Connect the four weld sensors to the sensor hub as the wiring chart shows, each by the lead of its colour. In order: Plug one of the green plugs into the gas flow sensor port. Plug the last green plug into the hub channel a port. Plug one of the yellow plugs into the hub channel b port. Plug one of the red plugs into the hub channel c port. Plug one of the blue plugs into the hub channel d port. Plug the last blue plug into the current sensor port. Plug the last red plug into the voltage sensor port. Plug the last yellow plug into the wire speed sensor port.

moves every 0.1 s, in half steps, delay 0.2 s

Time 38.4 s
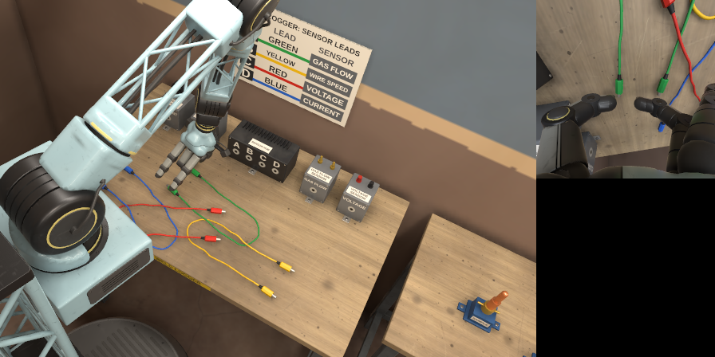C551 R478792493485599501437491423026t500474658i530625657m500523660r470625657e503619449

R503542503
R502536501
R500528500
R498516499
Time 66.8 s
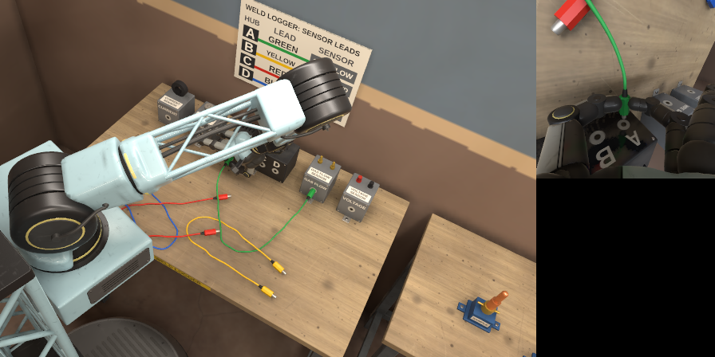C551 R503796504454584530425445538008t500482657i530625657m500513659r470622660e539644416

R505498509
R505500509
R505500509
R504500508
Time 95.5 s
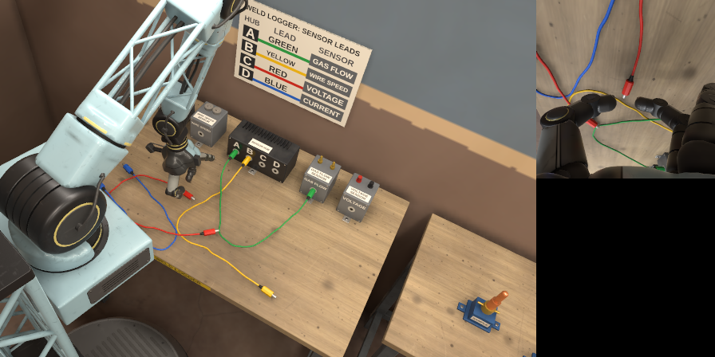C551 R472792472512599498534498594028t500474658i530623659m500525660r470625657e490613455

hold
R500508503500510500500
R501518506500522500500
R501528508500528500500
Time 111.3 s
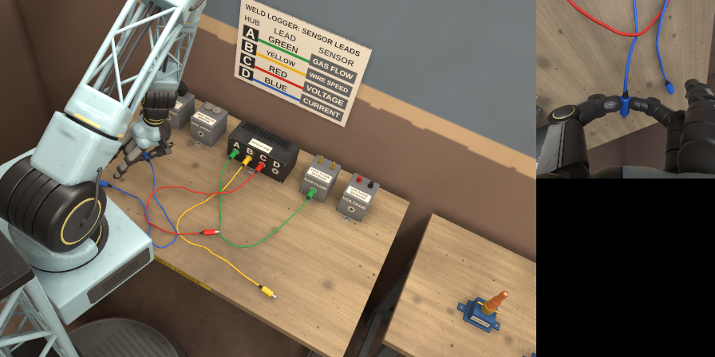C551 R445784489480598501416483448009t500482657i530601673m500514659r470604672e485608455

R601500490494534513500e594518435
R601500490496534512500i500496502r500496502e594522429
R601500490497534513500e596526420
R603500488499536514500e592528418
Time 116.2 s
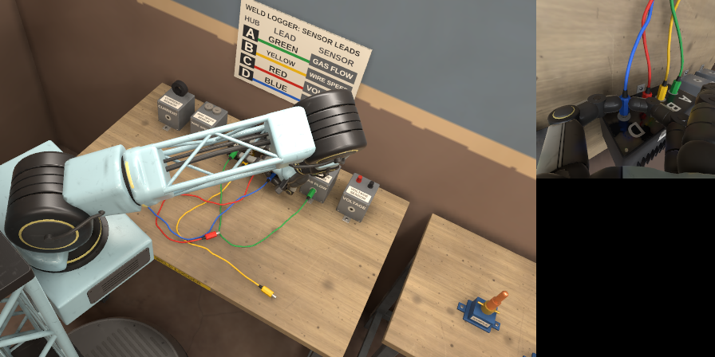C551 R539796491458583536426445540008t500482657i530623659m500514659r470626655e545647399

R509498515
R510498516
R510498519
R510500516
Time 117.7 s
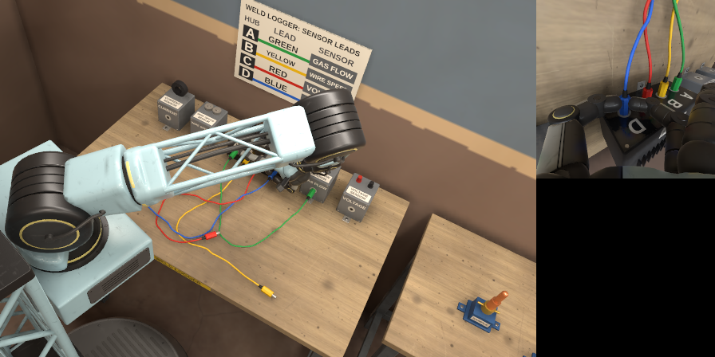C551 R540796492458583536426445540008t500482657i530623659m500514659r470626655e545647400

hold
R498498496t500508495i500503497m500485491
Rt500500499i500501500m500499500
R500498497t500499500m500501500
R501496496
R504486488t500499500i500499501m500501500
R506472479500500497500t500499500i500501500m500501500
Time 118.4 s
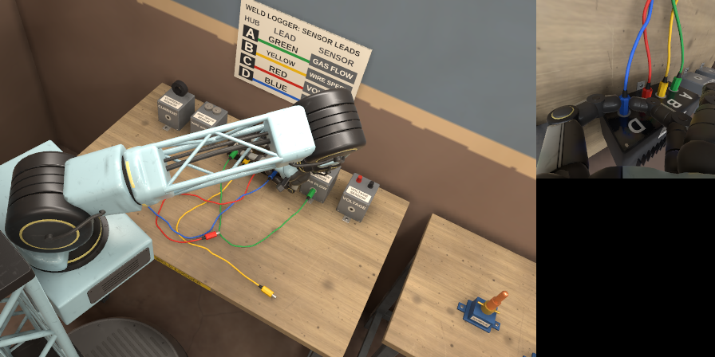C551 R540795492458583536426445540011t500481657i530623658m500515660r470626655e545647400

R499454463496498489500t500495500m500505500
R482444449491496482500t500493500i500501499m500508500r500499501
R448454456491486482500i500501499m500508500
R420474471491472485500
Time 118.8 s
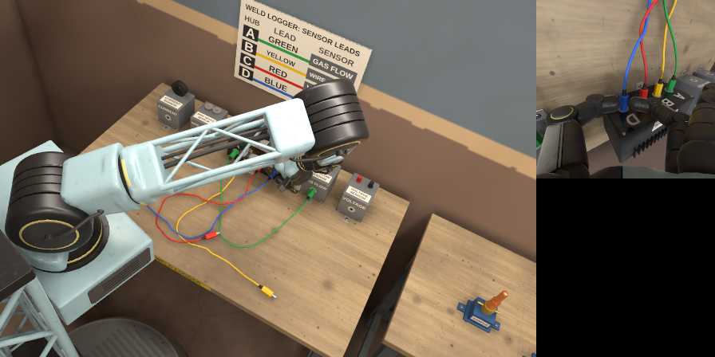C551 R538786483465588532421453540021t500476657i530622660m500520660r470626655e542634397

R408490487493464487500i500503497r500499501
R404496494496462489500
R403498493496462492500t500500501
R404498494496464492500t500500501i500504496
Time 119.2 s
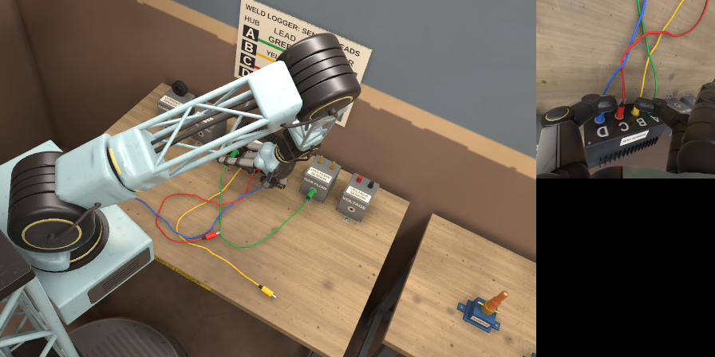C551 R521784480466592522411462523027t500474657i530622660m500524660r470625656e534622405

R404500497498464490500e449468572
R403500496498462490500e444468573
R403500496499462489500
R406500496500464490500
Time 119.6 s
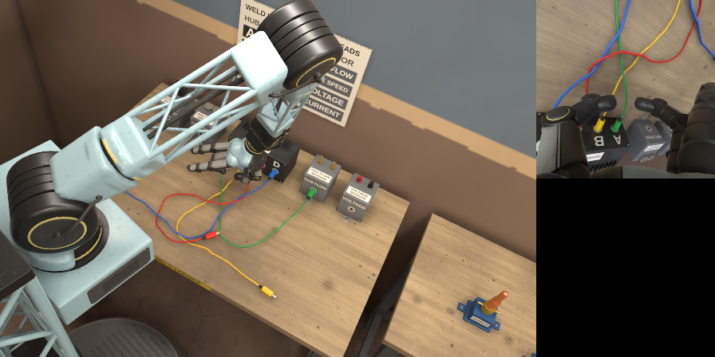C551 R500784479468594512405468498027t500474658i530622660m500524660r470625656e524616419

R404500494500464490500
R404500494500464490500
R403498496502462491500
R406500496502462491500
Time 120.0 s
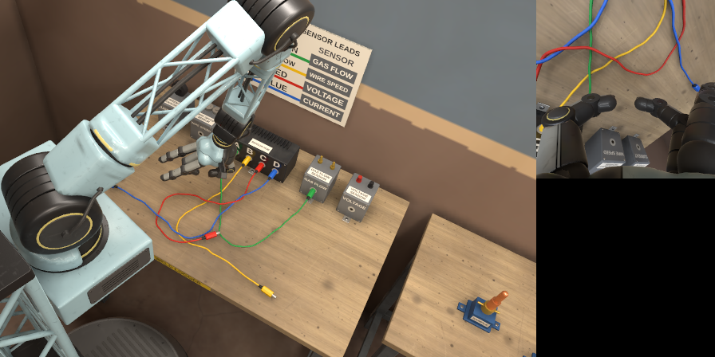C551 R480784478474596505407476472027t500474658i530622660m500524660r470625656e510610433

R409500495503464493500
R409500495503466493500
R411498495503466493500
R416498496503468493500
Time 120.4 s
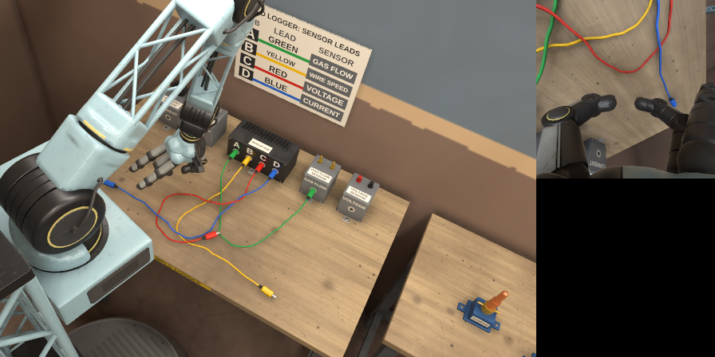C551 R461784477478598501417482448027t500474658i530622660m500524660r470625656e493606447

R417500497505468494500
R420502494505470494500
R421502495505470494500
R423508497507470495500
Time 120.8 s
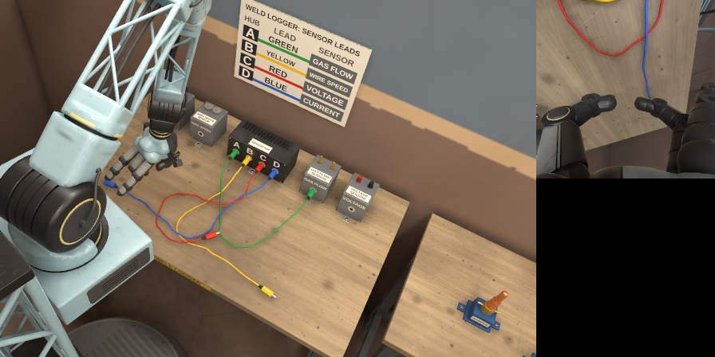C551 R443784476483599500431488429027t500474658i530622660m500524660r470625656e472604458

R426514496507470495500
R427520495507472495500
R426526496507472495500
R431530496505474497500e395526534
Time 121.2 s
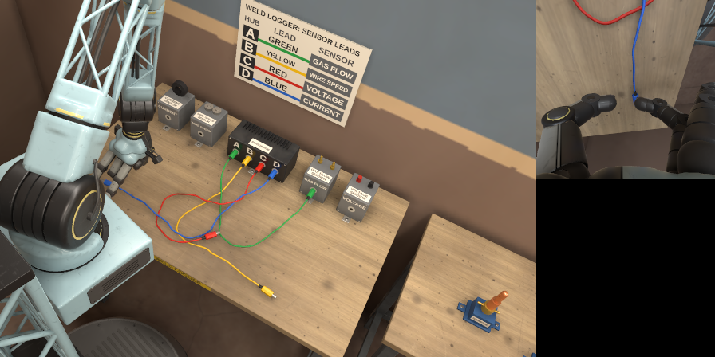C551 R427787476487599501448494415027t500474658i530622660m500524660r470625656e449604467

R446528497505478497500e417526526
R466522498504486498500e441520516
R483510499e468510508
R496502499500498500500e490502502
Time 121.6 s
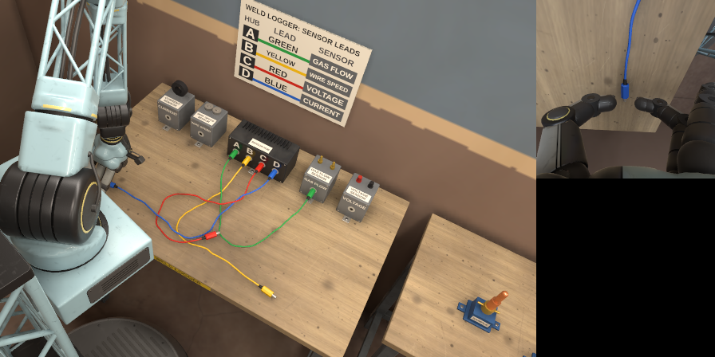C551 R415793475488599503462498408027t500474658i530622660m500524660r470625656e431609473

hold
hold
hold
R500516500
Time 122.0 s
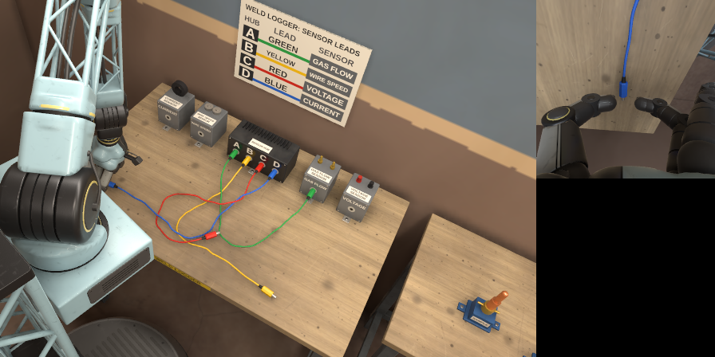C551 R414793475488599503463498407027t500474658i530622660m500524660r470625656e430610473

R500534500
R502544501500498500500
R500544503e493544525
R502540501e495540522
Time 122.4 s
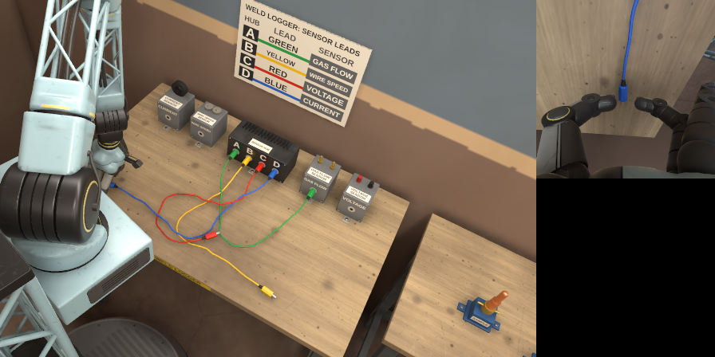C551 R414799476488599503463498407027t500474658i530622660m500524660r470625656e429615477

R503532500e493532518
R500518500e495518509
hold
hold
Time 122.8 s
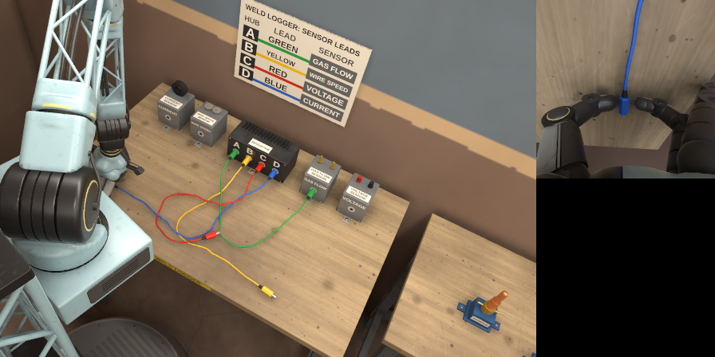C551 R415806476488599503463498407027t500474658i530622660m500524660r470625656e428622480

R501500498500498500500
hold
hold
Rt500501500i500503497m500499500
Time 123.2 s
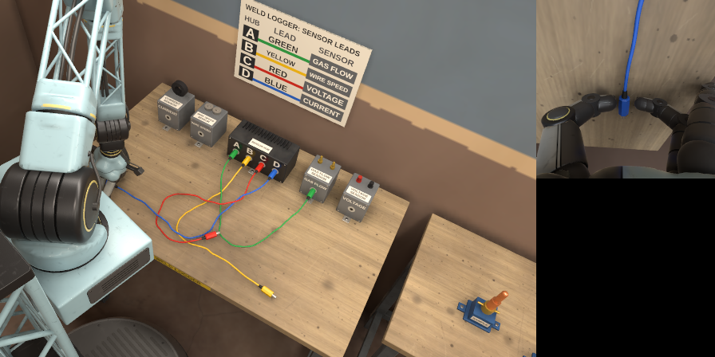C551 R415806476488599503464498407027t500474658i530622660m500524660r470625656e428622480

Rt500505500m500495500
hold
Rm500495500
Rt500503500m500495500
Rt500503500m500495500
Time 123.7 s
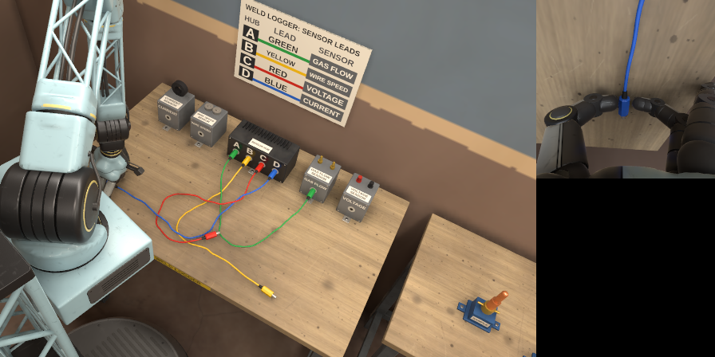C551 R415806476488599503464498407018t500478658i530621660m500520660r470625656e428622480

Rt500503500m500495500
Rt500499500m500499500
Rt500505496i500502498m500490494r500496503
Rt500512492i500498501m500479486r500493506
R500498500t500518489i500495504m500472481r500493506
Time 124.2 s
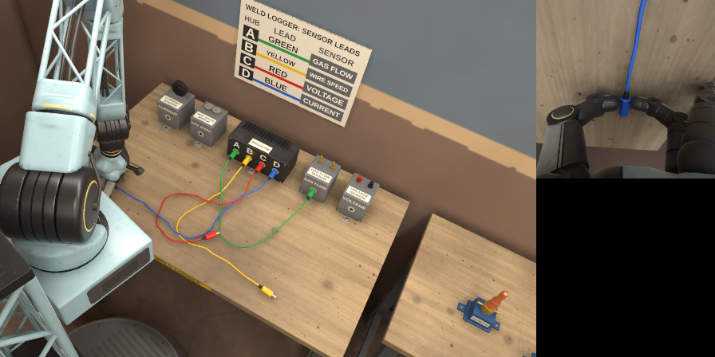C551 R415806476488599503464498407014t500479658i530621660m500516660r470625657e428622480

R500482500i500492506m500475483r500492506
R502464504502502501500t500518491i500492506m500474484r500492506
R506440515503514500500i500495504r500492506
R513424529500528500500r500492505
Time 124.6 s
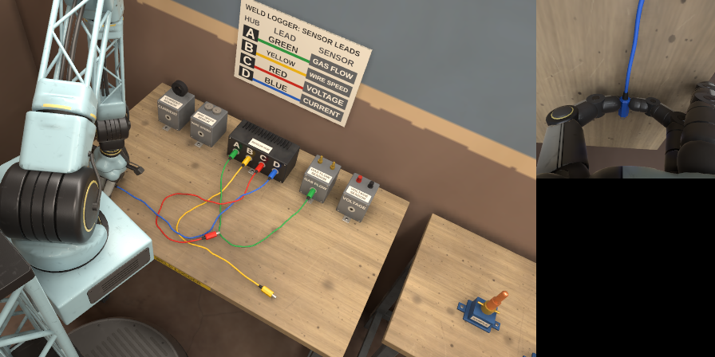C551 R415804476488599502464498407010t500481656i530612668m500514658r470616664e429619478

R521426548500544500500t500517490i500501499m500473483r500492505
R531442564500556500500r500492505
R533462571500562500500i500499500r500492505
R532474572500564500500i500496502r500492504
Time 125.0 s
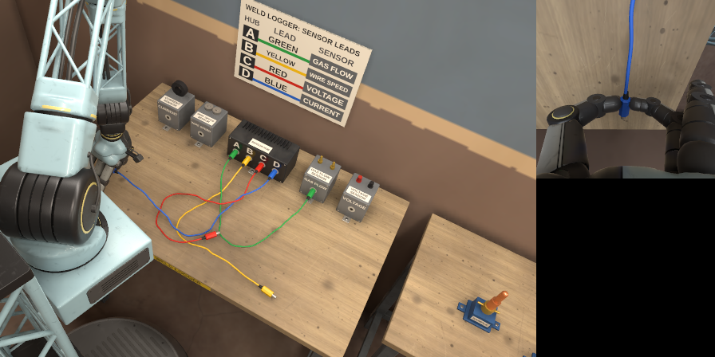C551 R418789483489599506442499418010t500482657i530608670m500514659r470607670e436605469

R534484572500566500500i500495503r500493504
R534492572500564500500i500493504r500494503
R533500571500564500500
R532502572500564500500
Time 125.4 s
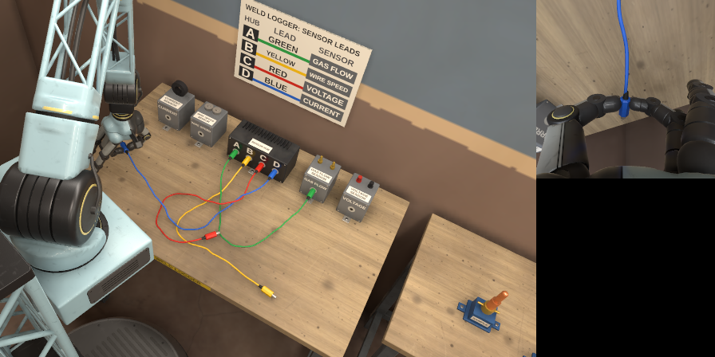C551 R425784499493599510411498455009t500482657i530605672m500514659r470598675e438603468

R533502573501564498500i500497501
R534506572501564498500
R533512571501564498500e453530523
R534520572501562498500i500496501r500499500e450538526
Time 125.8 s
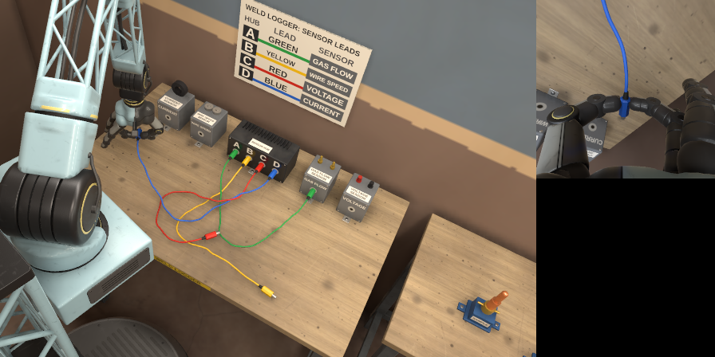C551 R433784514498599512400498501009t500482657i530599675m500514659r470595676e434607471

R533534571501552498500e459554534
R534548563501538498500e473564537
R525548546501522498500e489558532
R514538527e502542523
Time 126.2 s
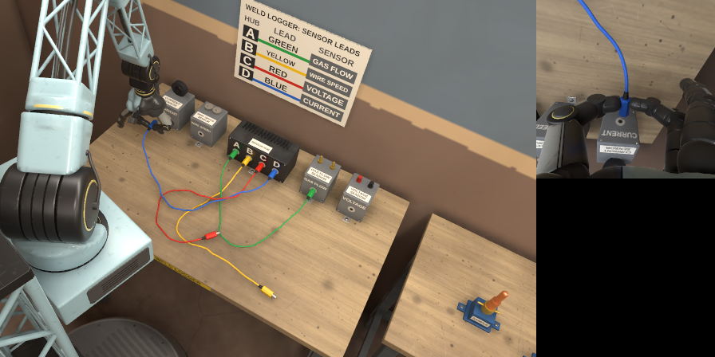C551 R440790529503599512409498542009t500482657i530595676m500514659r470594676e426618478

R507520511e504522511
hold
R501500498
hold
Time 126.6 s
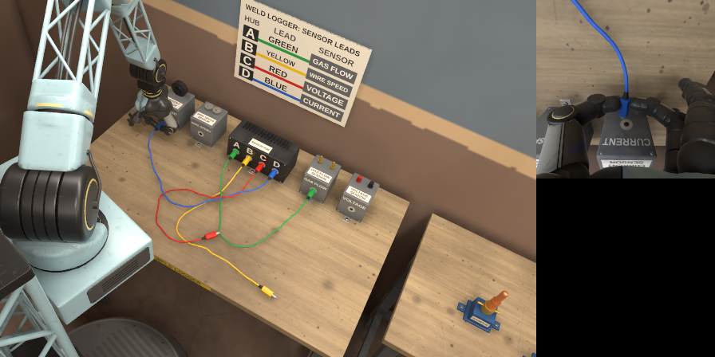C551 R443797535505599512412499548009t500482657i530595676m500514659r470594676e426623481

hold
hold
R499500502
R499500507500498500500
R500500510500496500500
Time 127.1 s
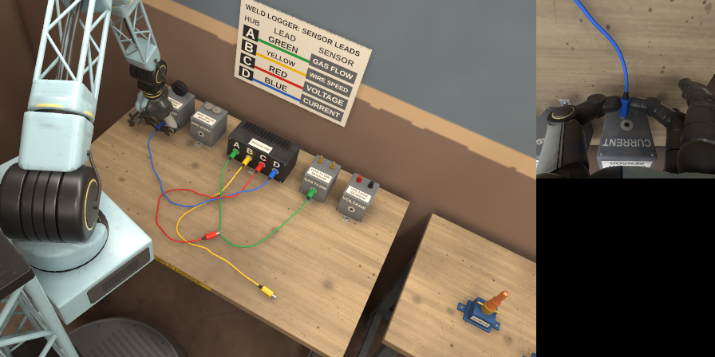C551 R443797534505599512412498547009t500482657i530595676m500514659r470594676e426623481

R500498510500494500500
R501498508503494500500
R502498510
R504500511
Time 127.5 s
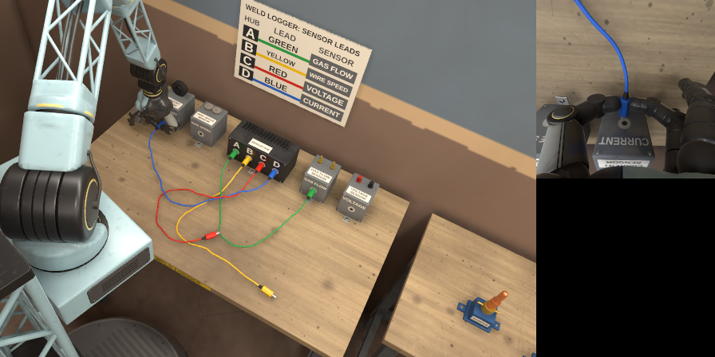C551 R443797536504599512410499544009t500482657i530595676m500514659r470594676e427624481

R504500511
R505500509
R507498508
R507500508
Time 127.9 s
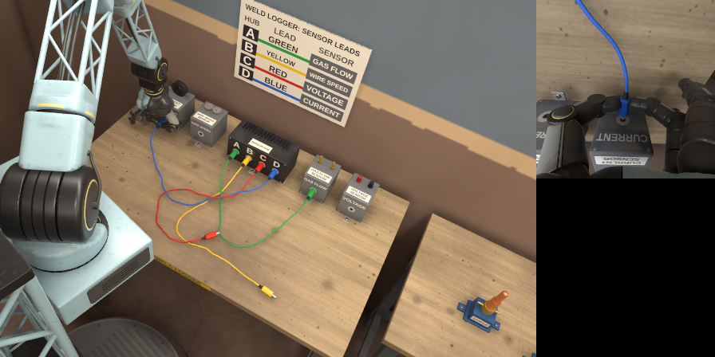C551 R443797539504599513410498544009t500482657i530595676m500514659r470594676e427625481

R505500509
R507500511
R507498513
R507500513
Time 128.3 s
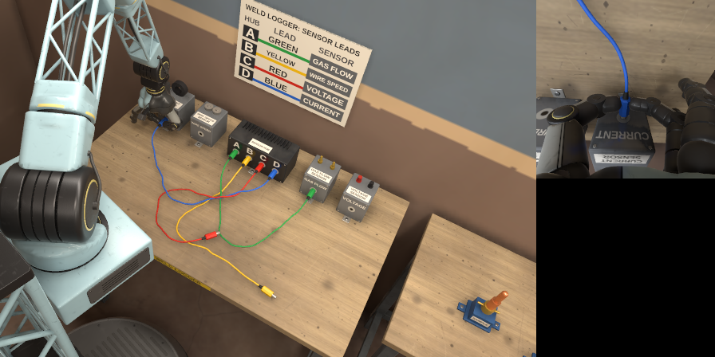C551 R444797540504599513410498544010t500482657i530595676m500514659r470594676e428625482

R507500513
R510500516
R510498519
R509500518
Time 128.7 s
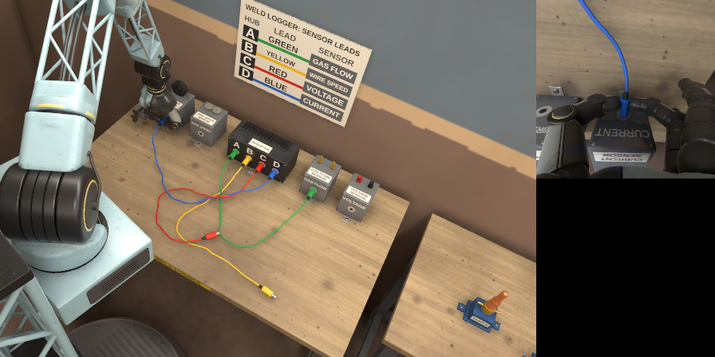C551 R445797541504599513410498544009t500482657i530595676m500514659r470594676e428626482

R507498516
R502500501
hold
hold
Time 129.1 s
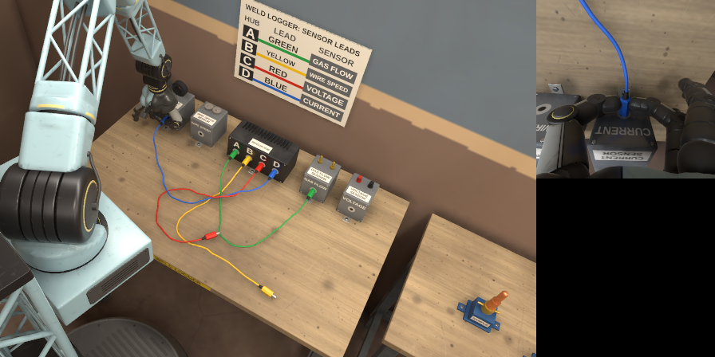C551 R445797542504599513410498544009t500482657i530595676m500514659r470594676e428626482

hold
hold
hold
hold
R502498501
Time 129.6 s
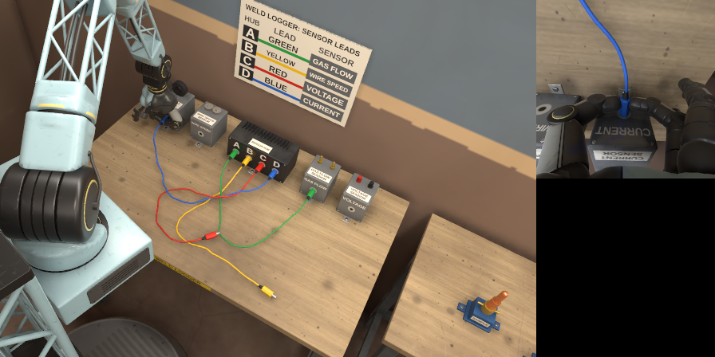C551 R445797542504599513410498544010t500482657i530595676m500514659r470594676e428626482

R500498500
R501500498
R500500497
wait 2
R500498497t500509495m500485492
Rt500499500m500499500
R500496497m500499500
R500494497m500500499
R498484493t500500499m500500499
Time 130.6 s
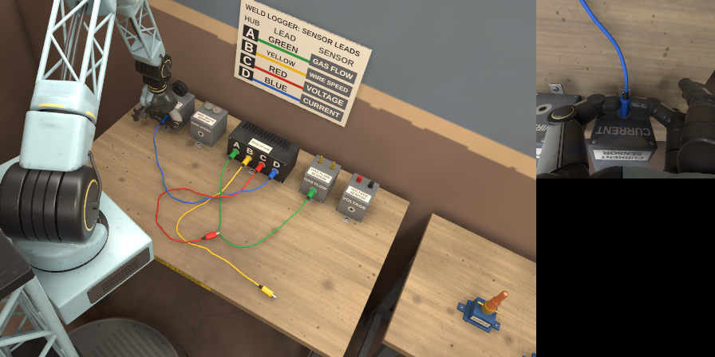C551 R445797542504599513410498544012t500480657i530595676m500516659r470594676e428626482

R494470488t500499499i500502499m500500499r500502499
R487450471t500495500i500504498m500505500r500504498
R484440453t500494501i500516491m500507501r500515492
R498452429500506500500i500520489m500507501r500520488
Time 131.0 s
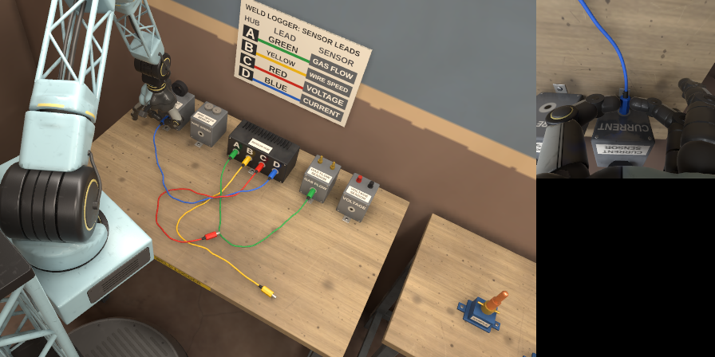C551 R444791539504599513410498544015t500479657i530596675m500517659r470596676e427619479

R521472414499512502500i500517490r500520488
R540490409499516502500i500515490r500516489
R548498410499516502500i500510492r500510492
R549500408499516502500i500508494r500506495
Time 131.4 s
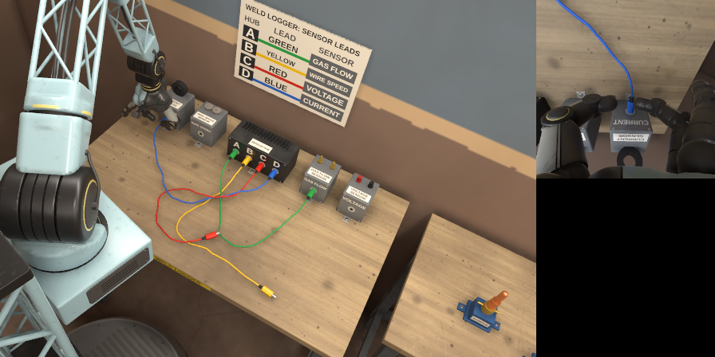C551 R446784524505599513413498549025t500474657i530615665m500523660r470616664e431608472

R552498408499518502500
R552500408499518502500i500502498
R550500409500518503500r500501499
R549500411500516503500
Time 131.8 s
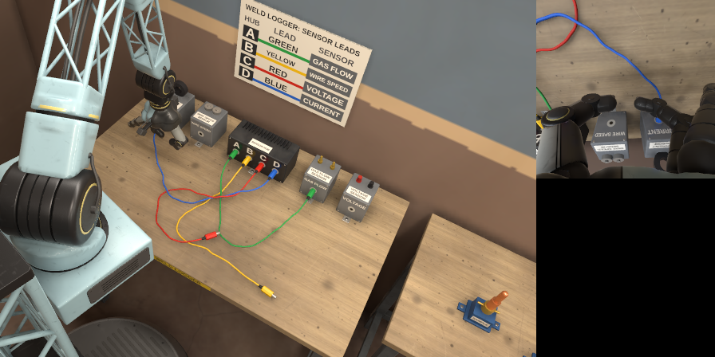C551 R458784503506599513421497561026t500474658i530624658m500524660r470624657e445603467

R552498411500516503500i500501499
R550498409500518503500e586490464
R550500409500518503500e590492459
R550500409499516502500e589496457
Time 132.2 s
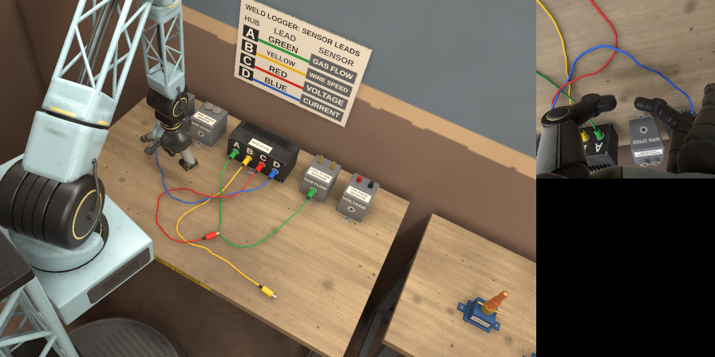C551 R467783486505599513428495569027t500474658i530624657m500524660r470625657e463601460

R549500411499516502500e590498452
R549500411502518501500e588500448
R550502409502518501500e588502445
R550506409500516503500
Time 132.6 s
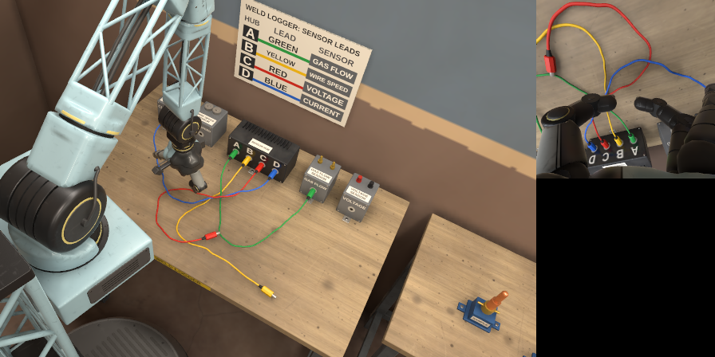C551 R477783467506599512437494577027t500474658i530625657m500524660r470625657e482600450

R549516411500516503500
R545526416502516501500
R541532425502516501500
R532530441500512500500
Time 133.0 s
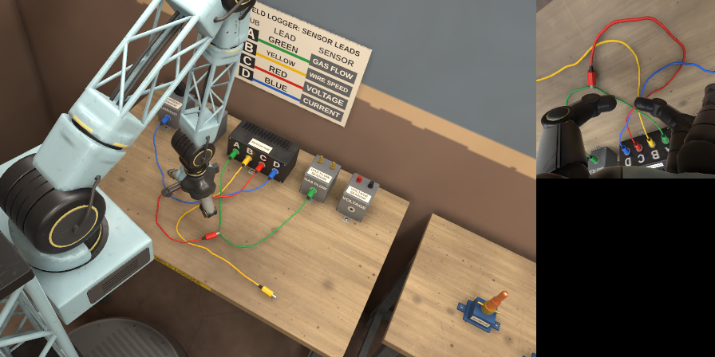C551 R488786448506599513447492585027t500474658i530625657m500524660r470625657e501604438

R523524459500508500500
R511514480
hold
hold
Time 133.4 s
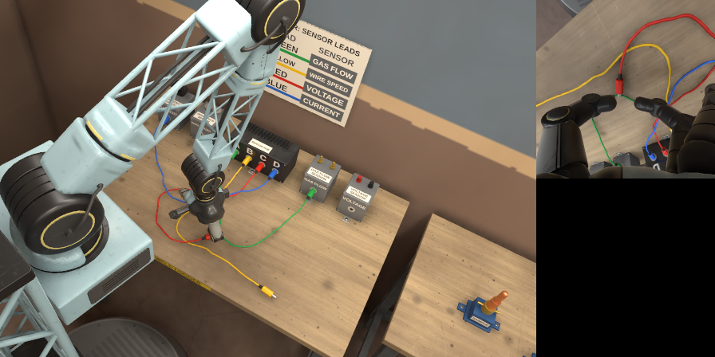C551 R494792436506599513454491588027t500474658i530625657m500524660r470625657e512610432

hold
hold
R500518500
R500536500
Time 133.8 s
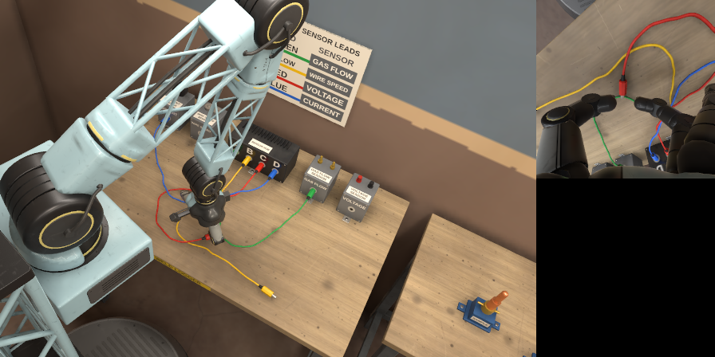C551 R494792436507599513454492588027t500474658i530625657m500524660r470625657e512610432

R499548502500498500500e529554516
R499548502
R498544499
R500534500
